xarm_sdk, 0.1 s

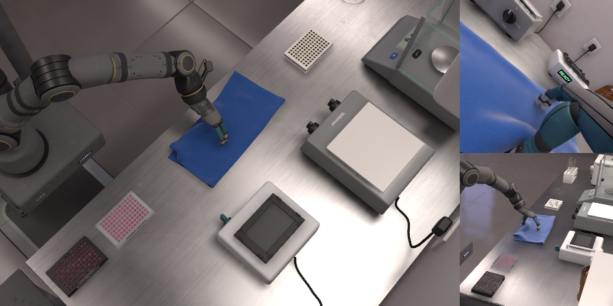R 397 390 917, 9 -2 -100, 98 -19 9, 75, tips 12 -5 105, 18 83 105, 4 83 105. Camera 862 -77 2295, -26 30 -92, 74 67 1
arm.set_servo_cartesian([397.3, 389.6, 917.4, 174.6, 0.0, 78.9])
arm.set_gripper_position(796)
arm.move_thumb(12.4, -4.8, 104.6)
arm.move_index(17.7, 83.3, 105.1)
arm.move_middle(3.5, 83.2, 105.4)

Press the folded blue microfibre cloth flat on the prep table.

arm.set_servo_cartesian([397.5, 389.4, 914.7, 174.2, 0.0, 79.1])
arm.set_gripper_position(822)
arm.move_thumb(12.6, -6.6, 104.5)
arm.move_index(17.7, 83.6, 105.1)
arm.move_middle(3.6, 83.6, 105.3)
